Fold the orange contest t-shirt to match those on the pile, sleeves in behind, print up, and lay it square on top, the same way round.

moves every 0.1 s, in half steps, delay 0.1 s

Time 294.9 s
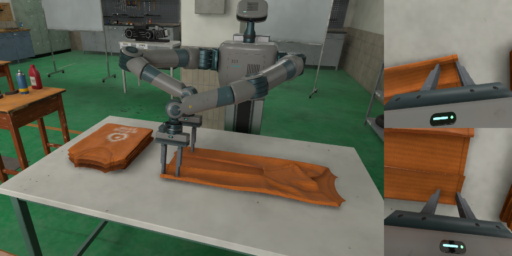C524 R494654531498599489404501528050e427554574 L479654480493598480404499527050e564570517

hold
R504504501 L504502501
R506502501500500500495 L506502499500500500496
R508502499 L508502499
R508502499500500500495 L510502498500500500490
R508502499 L510502500
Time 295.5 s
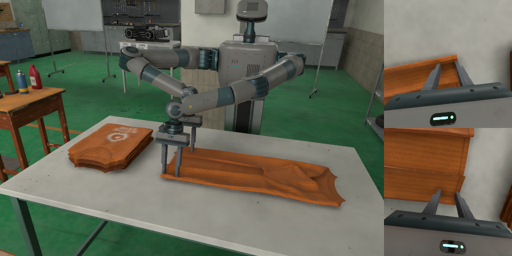C524 R494654531497599490404500528040e427554573 L479654480493598480404499527040e564570516

R508502501500500500496 L510504500500500500497e502496500
R510504500 L510504500e500498500
R510504500500500500495 L512502500502500500495
R510504500 L512502500
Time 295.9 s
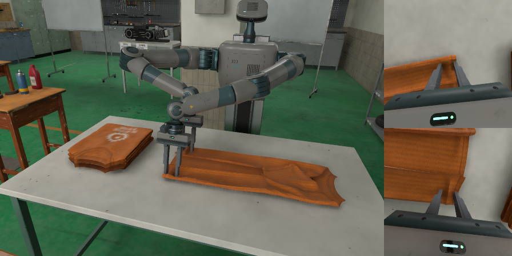C524 R495654531497599490404500528032e428554572 L481654479493598479404498528032e565569515

R510504498500500498496 L512502500500500500495
R510504498e507500493 L510502500
R510504500500500498495 L510502500500500498496
R510504500 L512502500
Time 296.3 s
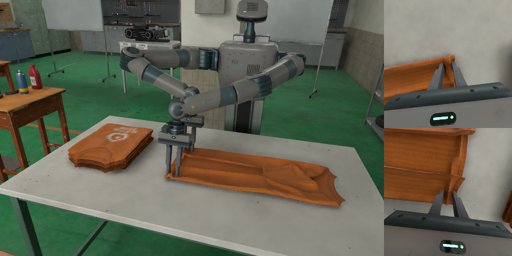C524 R496654531498599489404501528023e429554571 L482654479492598480404498528023e567568514

R510504500500500500495 L512504498502500500495
R510504498 L512502498500500500500
R510504498500502500495 L512502498500500500495
R510504498 L510502498
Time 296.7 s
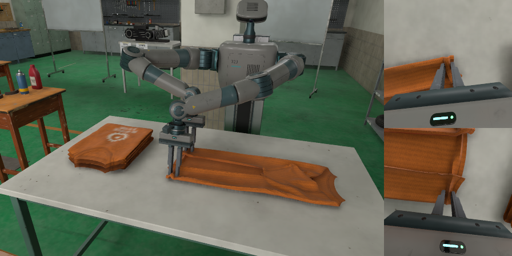C524 R498654530497599489404501528015e430553569 L483654479493598480404498528014e568568513

R510504500 L510502500
hold
R506504501500500500495 L506502501500500500495
hold
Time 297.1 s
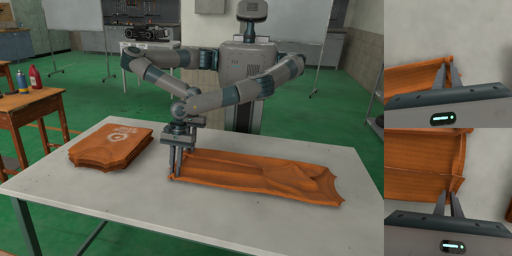C524 R499654530497599489404501529010e430554569 L484654478493598480404498528010e569568512

hold
hold
R502504502500500500495 L504502501500500500495
R502504502500500500495 L504502501500500500495
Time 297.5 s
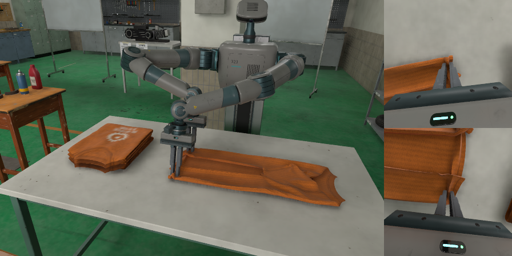C524 R499654530497599489404501529007e430554568 L484654478493598480404498528007e569568512

hold
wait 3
R504492501 L506490501
R506480501500500498500 L510478500500500498500
R512468500 L514464498
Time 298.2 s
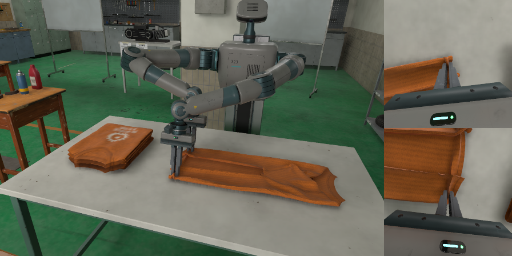C524 R499653530498599490404501529007e430553569 L484653478493598480404499528007e570567512

R516456499 L518456499500500498500
R520450497500500498500 L520448499500500498500
R524446496 L522444498500500498500
R525444494500500498500 L526440496499500496500
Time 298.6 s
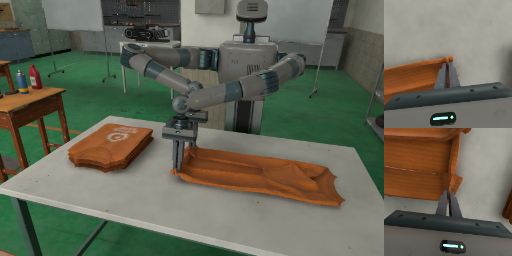C524 R502646529499599489404502529007e431549569 L487645478494598480404500528007e572562510

R529438493500500498500e513462492 L531438493e519458491
R533436492500500498500e513456492 L535436492
R539432491499500496500 L541434489500500498500
R545430490 L547432490500500498500
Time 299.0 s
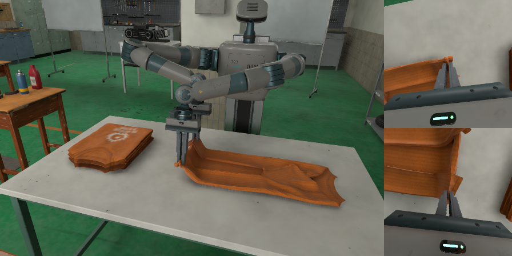C524 R506635528501599489404504528007e433542567 L492635476495598479404501527007e577554507

R549430489 L551432489
R555430488500500500500 L558430486
R561430487 L562428483
R566428484e551450465 L568426482
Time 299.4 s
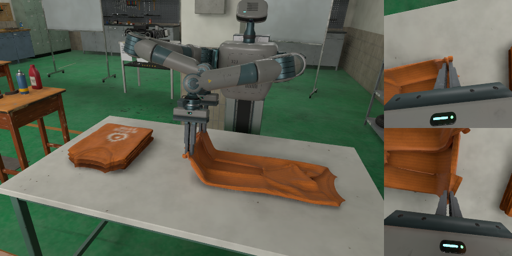C524 R515624526501599489404504528007e439535563 L501624473496598479404502527007e586546504

R570428482e559450463 L572428481
R576432481e563452463 L576432481e566454482
R578436482e565456462 L576438483
R578442482 L574444483
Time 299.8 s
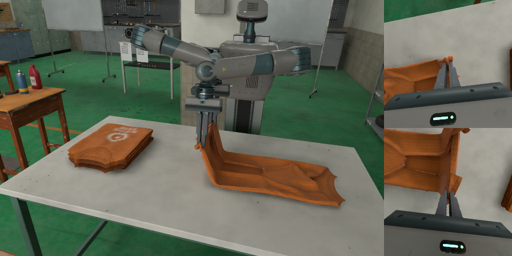C524 R527613522501599489404504528007e449526557 L513613470496598479404502527007e598538501

R576446481 L570450484
R572452483500500502500 L568454484
R570454484 L568454482500500502500
R567458486 L568458484
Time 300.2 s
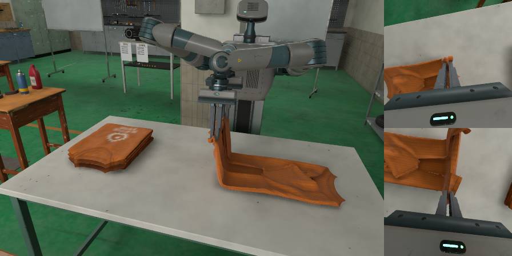C524 R539604519500599489404503528007e460520551 L524605467495598479404501528007e610534499

R565462487 L568460484502500502500
R561466487500500502500 L563464487
R558468486e561478477 L559466488500500502500e555484499
R554472487 L557472490500500502500
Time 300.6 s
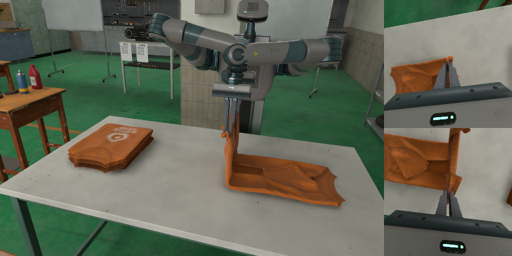C524 R549598516499599489404502528007e470516547 L535599464494598480404500528007e621531498

R553476487 L555474490
R549480489 L551478491
R545482488498500502500 L545480490
R539484491 L541484491
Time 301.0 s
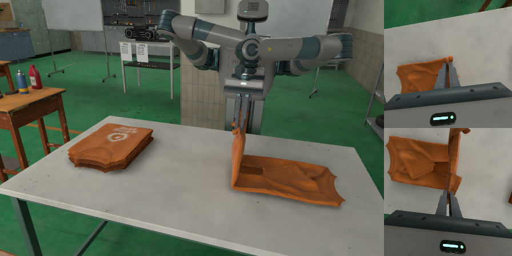C524 R557595514498599489404502528007e479514545 L543595462493598480404499528007e630529498

R535486494 L535486494500500500500
R522490498500500500500
L512494500
hold
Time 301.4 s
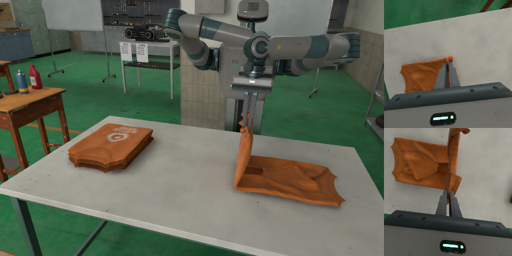C524 R562593513498599489404501528007e484513543 L548594461493598480404499528007e634529498

R498498502
hold
hold
hold
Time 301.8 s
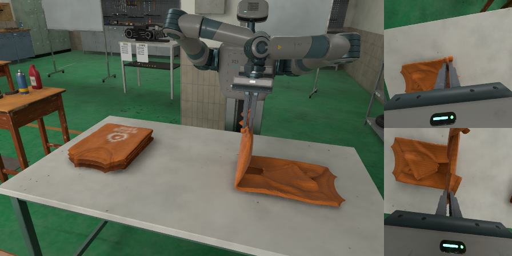C524 R562593513498599489404501528007e484513543 L548594461493598480404499527007e634529498

L499498504
R496498503 L497498505
L494498503
L496498503
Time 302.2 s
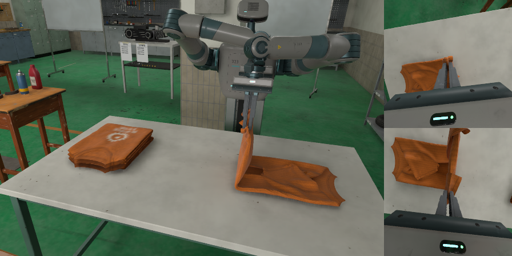C524 R562593513498599489404501528007e483513543 L548594461493598480404499527007e634529498

hold
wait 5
R499498504 L498498502
R497498505 L496498503 B500502500
R492498503 L492498503 B500503500
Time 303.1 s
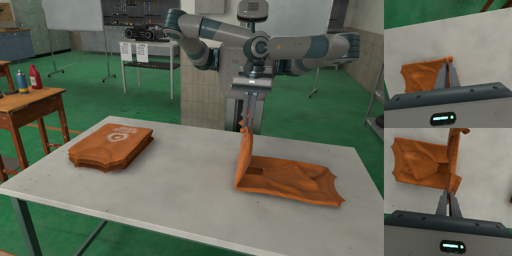C524 R562593513498599489404501528007e483513543 L548594461493598480404499527007e634529498

R490498504 L490498504 B499504500
R489498504 L489498504 B499505500
R485498505 L485498507 B499507500
R483498505 L483496505 B499508500
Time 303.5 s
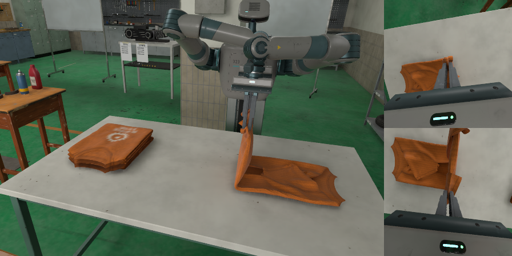C524 R562593513498599489404501528007e484513544 L548594461493598480404499527007e634529498

R480500503 L481498505 B499508500
R479498506 L477498506e476498502 B499509500
R475498506 L473498507 B499510500
R473498507 L471498507 B498512500
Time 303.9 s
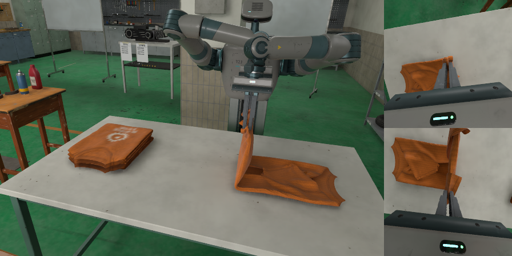C524 R562593513498599489404501528007e484514544 L548594461493598480404499528007e634528497

R471498507e476500512 L470498505 B498512500
R468498505 L471498507 B498513500
R467498506 L467498506 B498514501
R463498506 L465498506 B498515500
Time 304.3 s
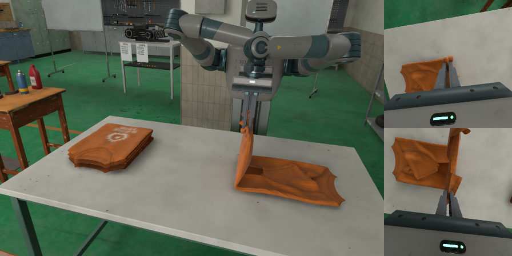C524 R562593513498599489404501528007e485513546 L548594461493598480404499527007e634528497

R463498508 L465498506 B498515500
R461498509 L461498509 B498516500
R461498509 L461496509 B497517500
R461498509 L459496509 B497517500
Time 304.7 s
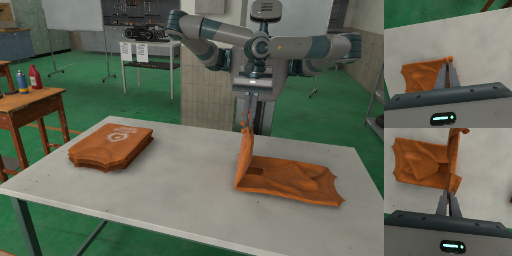C524 R562593513498599489404501528007e485514548 L548594461493598480404499527007e634529497

R459498509 L459496507 B497517500
R459498507 L457498507e453502508 B498517501
R456498506 L457500507 B498518500
R457498507 L457498507 B498518500
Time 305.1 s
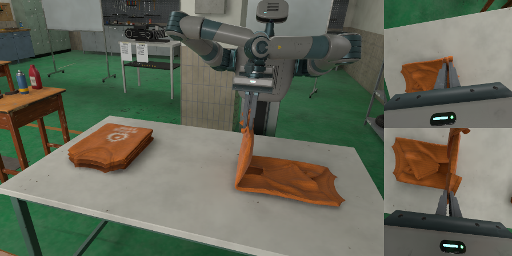C524 R563593513498599489404501528007e486515550 L548594461493598480404499527007e635529497

R457498507e466504524 L457498509 B497518500
R457498509 L459496509 B497517501
R457498509 L457498509 B497517500
R457498509 L459498507 B498518500
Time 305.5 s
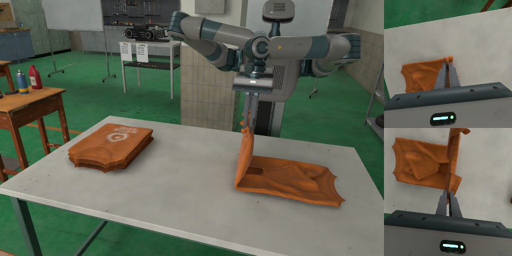C524 R562593513498599489404501528007e487516554 L549593461493598480404499527007e634530498

R459500507 L457500507 B498518500
R461498507 L463498506 B498517500
R463498506 L463498508 B497516500
R463496508 L463496508 B497516500
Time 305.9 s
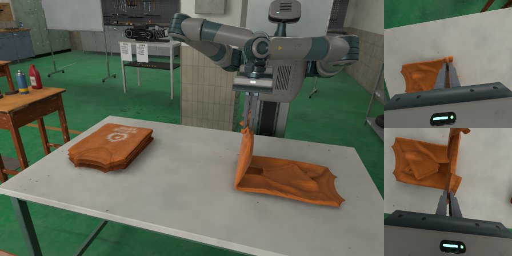C524 R562593513498599489404501528007e489518557 L549594461493598480404499527007e634531499

R465498508 L463496508 B498515500
R467498508 L466498506 B498514500
R466500506 L468500503e458506517 B498514500
R468498505 L468500505e461504519 B498513500
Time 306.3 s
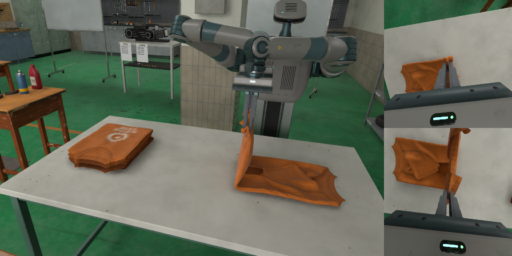C524 R562593513498599489404501528007e490519560 L548594461494598480404499527007e633532501

R470496505 L473496507 B499512500
R474498504 L475496508 B498511501
R474498504e485504517 L477496506 B498511500
R479498506 L479498506 B499510500
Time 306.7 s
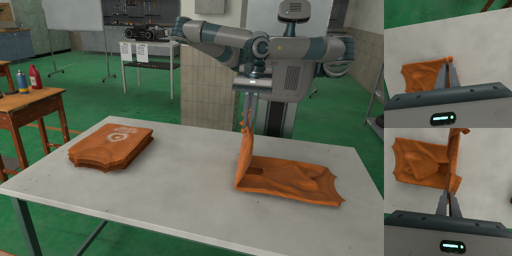C524 R562593513498599489404501528007e491520562 L548594461494598480404499527007e633532503

R483496505 L481496505 B499508500
R485498505 L482498503 B499507500
R487500504 L485498505 B499506500
R489498504 L490498504 B499505500
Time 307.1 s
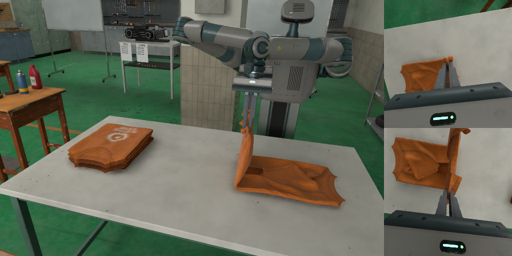C524 R562593513498599489404501528007e492521564 L548594461494598480404499527007e632533504

R492498501 L494498503 B499504500
R494498503 L496498503
B500502500
L500498502
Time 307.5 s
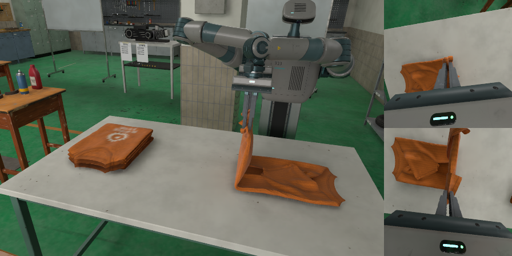C524 R562593513498599489404501528007e492521565 L548594461493598480404499527007e631534505

hold
hold
hold
R502498502
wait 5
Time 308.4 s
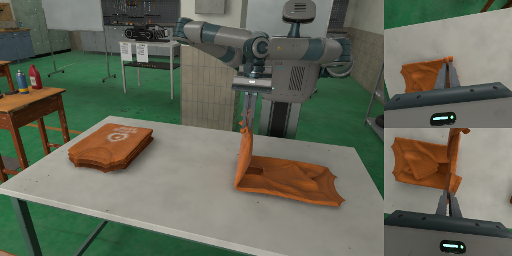C524 R562593513498599489404501528007e493521565 L548594461493598480404499527007e631534505

hold
R514504500 L514504500
R524510496500500502500 L526510498500500502500
R535518492 L537518494
R543522489501500504500 L545522490
R547526488501500504500 L549524490501500504500
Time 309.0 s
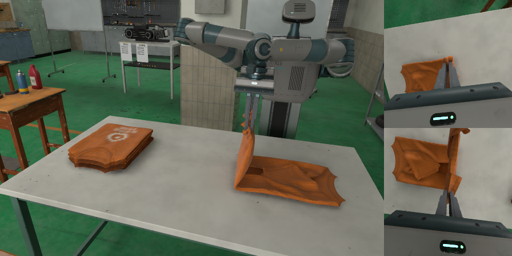C524 R565596512497599489404500528007e496522561 L551596460493598480404498527007e638534501

R547528488 L549526492
R551532487501500504500 L552530493503500504500
R555534487501502504500e550506449 L553532491503500504500
R558536484501500504500e556506446 L555534489503500504500e558516474
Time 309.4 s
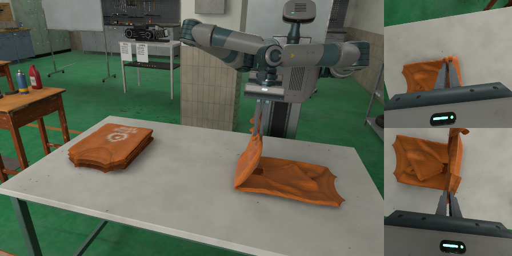C524 R573601510495599490404498528007e503522553 L559601458491598480404497527007e648536496

R560536482501500504500 L558536486503500504500
R560540484501500504500 L558538486503500504500
R560542486501500506500 L558542486503500504500
R563544487 L558544486501500506500
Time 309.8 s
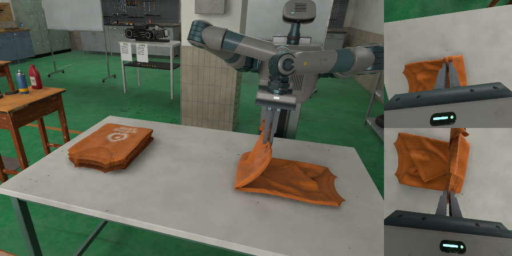C524 R582607507493599491404495528007e513524544 L568607456489598482404494527007e659539492

R563546487501500506500 L558546486501500506500
R559546488 L560548486501500506500
R557546488501500506500 L558548486503500506500e560530484
R555548487501500506500 L557546488503500506500
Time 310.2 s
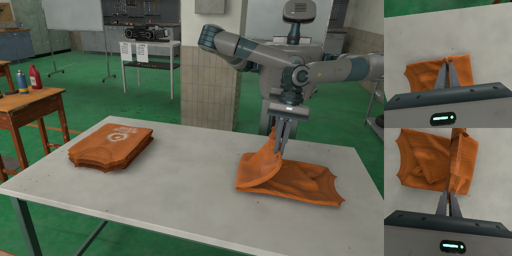C524 R592615504489599492404492528007e524528535 L578615453486597482404491527007e670544488

R553548489501500506500e568524460 L551546489503500506500
R551548489501500506500 L549546490501500506500
R547546490 L549546490501500506500
R545544490501500504500 L545544490
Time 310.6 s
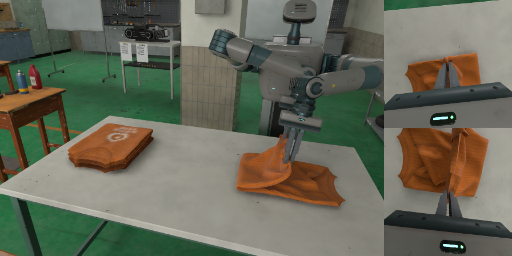C524 R601624502486599493405488528007e535532529 L587623451482597483404487527007e680548486

R541542491501500504500 L543544491501500504500
R539540493501500504500 L537540490501500504500
R535536494499500504500 L535540492501500504500
R532534495499500504500 L533534492501500504500
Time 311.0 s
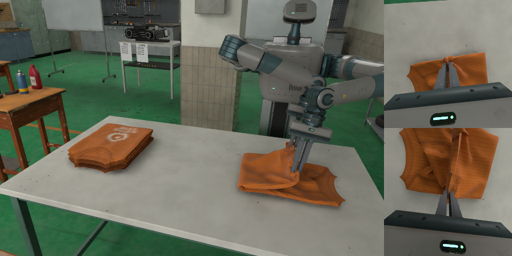C524 R608631500483598494405486528007e544537525 L594631449480597484405485526007e688554486

R528530495499500504500 L530530495501500504500
R524528496501500504500 L526528498501500504500e526520500
R520524497 L520524499e520514501
R512516498 L514516500500500502500
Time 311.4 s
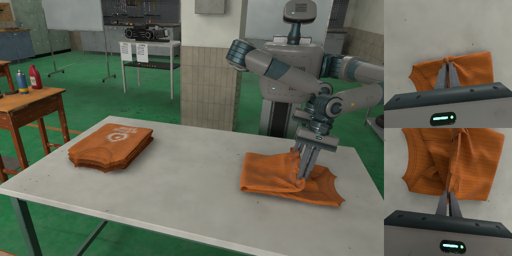C524 R613636499481598494405483528007e550540522 L599637448478596484405482526007e693557486

hold
hold
hold
hold
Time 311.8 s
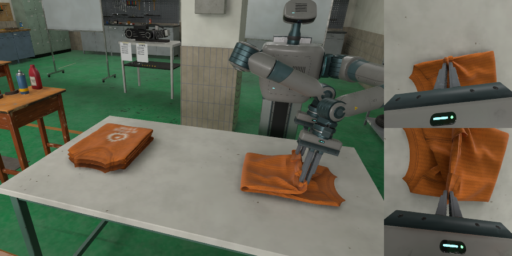C524 R614638498481598494405483528007e551541522 L600638447477596485405482526007e694557486

hold
R504504501500500502500 L504502501500500502500
R508508499501500504500 L508506501501500504500
R516514499501500506500 L516512497501500506500
R520516497501500506500 L520516497501500506500
R522518498501500508500 L524518496501500508500
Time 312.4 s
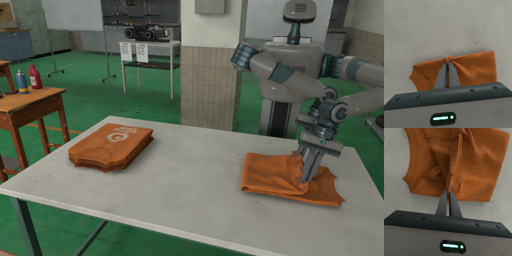C524 R616640498479598495406481528007e555543521 L602640447475596485406480526007e697559486

R522518496501500508500 L522516498501502508500
R524516496501500508500 L522514496501500508500
R524514496501500506500 L522514496503500508500
R522512496501500506500 L522512496
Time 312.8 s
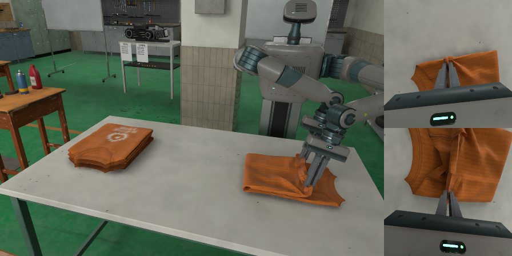C524 R620643497475597496407477527007e562545519 L605643446471595486407476526007e702562486

R518510497501500506500 L522510496501500506500
R516508497 L516506499
R512506498501500504500 L514504502501500504500
R508502501 L509502503
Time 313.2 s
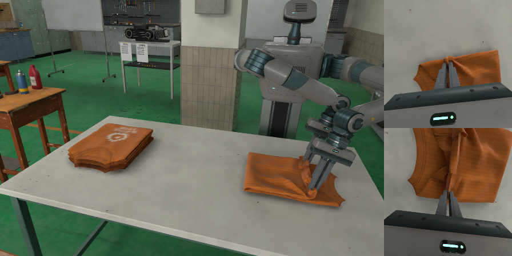C524 R623645496472596497407474527007e568547519 L609645445468594487407472526007e707564487

hold
hold
hold
hold
R500498502500500498503 L500498502502500498503
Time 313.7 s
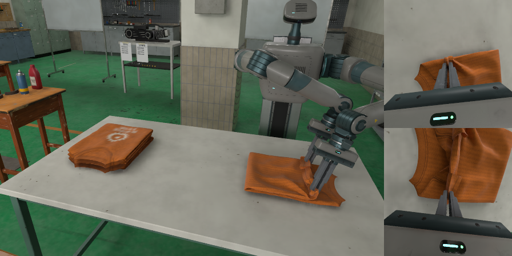C524 R624645496471596497408473527007e569548519 L610645445468594487408472526007e708565487

R502496502502500498513 L502496502502502498513
R504496501501500496500 L504496501501502496500
R504496501501502496510 L504496501501502496510
R504496501 L504496501503500495500
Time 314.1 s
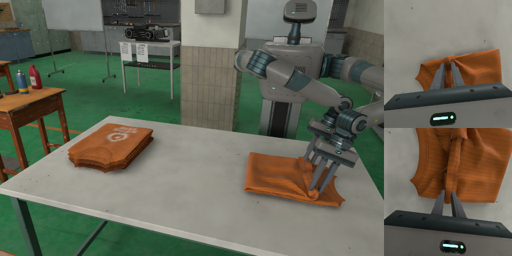C524 R624645496472596497407474527030e568548519 L611645445469594488407473526030e707564487

R504494501499502496500 L504494501503500493500
R502488500499500492500 L503486504503500491500
R500478500500500490500 L501478504502502489500
R498472498500500488500 L499474506502502487500
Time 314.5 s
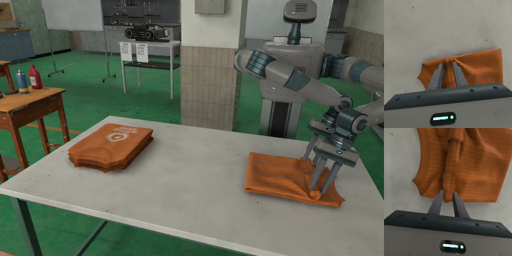C524 R625644495475597498407477528030e566547519 L611644445472596490407476526030e705563487

R498468500500500488500 L499470504502502487500
R498470500500500488500 L501470506502500486500e469472497
R500470500500500488500 L501470506502500486500e467470497
R500470498500502486500 L503468504502500486500
